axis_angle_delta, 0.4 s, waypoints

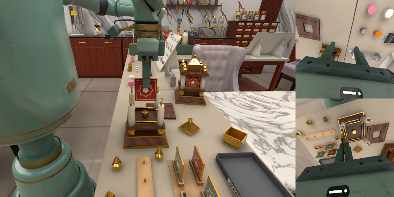R 353 -4 221, 0 0 -100, 1 100 0, 4. L 418 419 201, 0 0 -100, 7 100 0, 59. Base. Camera 325 -437 386, 7 89 -44, 100 -7 2

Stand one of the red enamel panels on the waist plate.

right position: -0.1 -0.1 -1.1; rotation: 0.55 -0.83 0.07 0.2; gripper: 0.4
left position: -0.1 0.0 0.0; rotation: 0.03 0.97 0.26 0.3
base: 0.0 0.0 0.0
